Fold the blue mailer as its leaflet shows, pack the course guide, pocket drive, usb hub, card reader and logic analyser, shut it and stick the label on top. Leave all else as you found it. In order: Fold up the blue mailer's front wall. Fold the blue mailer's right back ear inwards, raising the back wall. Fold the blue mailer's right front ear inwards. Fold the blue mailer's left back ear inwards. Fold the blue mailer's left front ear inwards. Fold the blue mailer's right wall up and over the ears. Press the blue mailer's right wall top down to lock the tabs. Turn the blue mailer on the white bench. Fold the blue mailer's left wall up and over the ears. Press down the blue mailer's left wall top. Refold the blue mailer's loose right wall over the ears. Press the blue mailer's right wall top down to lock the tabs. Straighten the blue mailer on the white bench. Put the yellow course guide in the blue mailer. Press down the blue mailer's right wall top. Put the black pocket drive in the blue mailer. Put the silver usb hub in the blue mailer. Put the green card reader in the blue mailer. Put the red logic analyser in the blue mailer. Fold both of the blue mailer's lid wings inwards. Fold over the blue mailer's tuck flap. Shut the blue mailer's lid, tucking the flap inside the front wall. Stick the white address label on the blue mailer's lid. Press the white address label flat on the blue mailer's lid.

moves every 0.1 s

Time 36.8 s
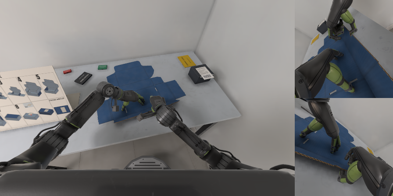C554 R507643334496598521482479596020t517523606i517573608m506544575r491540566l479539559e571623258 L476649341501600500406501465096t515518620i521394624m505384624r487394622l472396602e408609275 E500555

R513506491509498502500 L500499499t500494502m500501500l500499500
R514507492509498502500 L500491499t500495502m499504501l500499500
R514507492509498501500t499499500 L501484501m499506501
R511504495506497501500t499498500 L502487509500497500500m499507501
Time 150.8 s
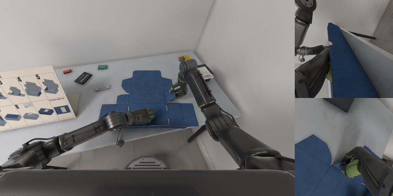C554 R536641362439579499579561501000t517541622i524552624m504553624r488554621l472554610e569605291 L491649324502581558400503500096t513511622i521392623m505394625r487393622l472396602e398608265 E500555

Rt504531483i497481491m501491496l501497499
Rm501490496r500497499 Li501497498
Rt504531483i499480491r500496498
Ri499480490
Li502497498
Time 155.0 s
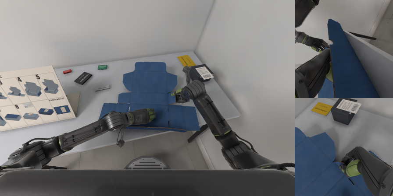C554 R537635353441575529579547540000t518541622i520555625m505552624r488550619l473551609e583615268 L491649323503581558400504500096t513511622i521393623m505394625r487393622l472396602e398608265 E500555

hold
Rt500531482i499474486m501494497
hold
Li501498499
hold
Li502498499
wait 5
Rt499531482m500495498
hold
hold
L498506500i501497499
L498507500
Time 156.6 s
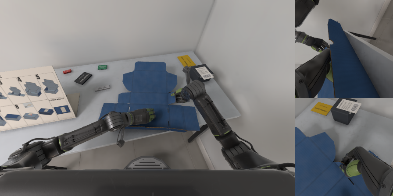C554 R537635353441575529579547540000t517541622i520555625m505552625r488550619l473551609e583615268 L491649323503581558400504500096t513511622i521392623m505394625r487393622l472396602e398608265 E500555

L498508500
L498509500i501499499
R498498500496502497500 L498509500i501500500
R497497500491505494500 Li502501500
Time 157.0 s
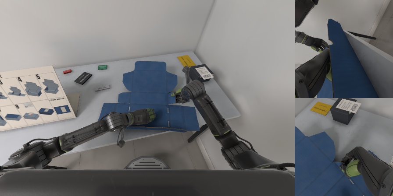C554 R537636353442577528580546538000t517541622i520555625m505552625r488550619l473551609e582615269 L491649324502581558400503499096t512511622i521390622m505394625r487393622l472396602e398608265 E500555

R497496500489506492500 Li502502501
R497497500489506492500 Li502503501
R497497500489506492500 Lt507498501
R497496499489507491500e487489525 Li501504502
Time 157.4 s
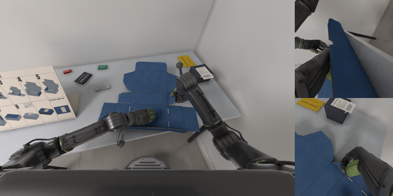C554 R536635352454586520588541523000t516541622i521554625m505553625r488551620l473551609e575613278 L492649323502581558400503500096t512511622i521390622m505394625r487393622l472396602e398608265 E500555

R496495500489506491500e498480529 Li501505502
R496495500490505492500m500493496r500498499e517463538 Li501505502
R497495497494506491500e524458536 Li501506502
R498494493500506490500e518462529
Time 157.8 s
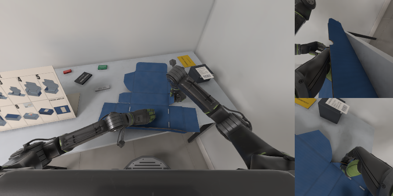C554 R535635352468594513595531510000t515541622i521554625m505553626r488552620l473551609e579600292 L492649323503581558400504500096t512511622i521391623m505394625r487393622l472396602e398608265 E500555

R496493491505505490500e511469521 Lt508497501i501507503
R494494490508504491500e506475516
R495495489509503493500e505482510 Li501508503
R496496488510502495500e505489506
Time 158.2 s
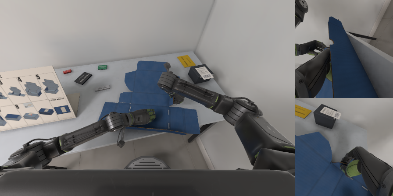C554 R534634349483595525598516506000t515542622i521554625m505553625r488552620l473551609e583590299 L492649323503581558400504500096t512511622i522392623m505394625r487393622l472396602e398608265 E500555

R497496487511501498500 Li500508503
R497497487511499499500e507500497 Li500508503
R496497487511499500500
R496497488511499500500e505499497 Li500507502
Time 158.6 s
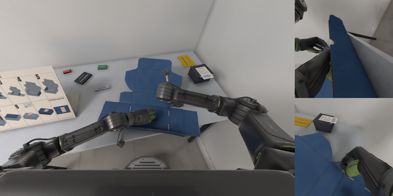C554 R534633344486590541599512507000t515542622i521554625m505553625r488551620l473551609e585589298 L492649323503581558400504500096t512512622i521395624m505394625r487393622l472396602e398608265 E500555

R496498491507499500500
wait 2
R497498499 Li501503501
Li502502501
hold
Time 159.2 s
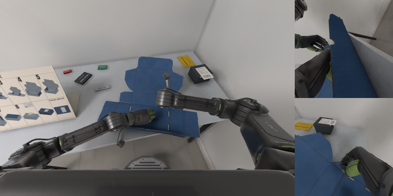C554 R534633343487587547599511508000t515542622i520554625m505553625r488551620l473551609e586589298 L492649323504581558400504500096t512512622i520397625m505394625r487393622l472396602e398608265 E500555

Rt502530483i498474486r500499500 Li502501501
hold
Lt507496501
Li502501500
hold
Li502500500
hold
Li503499500
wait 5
Li503500500
hold
hold
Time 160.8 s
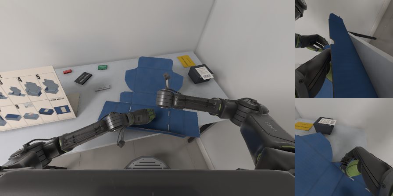C554 R534633343487588547599511508000t516541622i521554625m505553625r488551620l473551609e586589298 L491649323503581558400504499096t513511622i521395624m505394625r487393622l472396602e398608265 E500555

hold
hold
hold
Li502499499
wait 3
Rt503530483i497473485m500492496
hold
Li503498499
Li503497498
Li503496498
hold
Li503495498
hold
Li503495497
R497498500499499501500 Li503494497
R501500503495500505500
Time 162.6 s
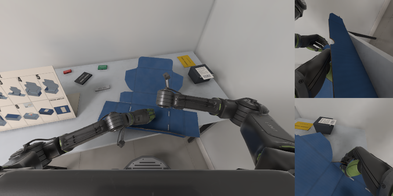C554 R534634343486588545599512508000t517541622i521554625m505553625r488550620l473551609e586589298 L491649324502581558400503499096t513511622i521394624m505394625r487393622l472396602e398608265 E500555

R506501506490502509500
R509503507488503512500 Li502494497
R509504508488503512500
R509506509488501513500 Li502494497
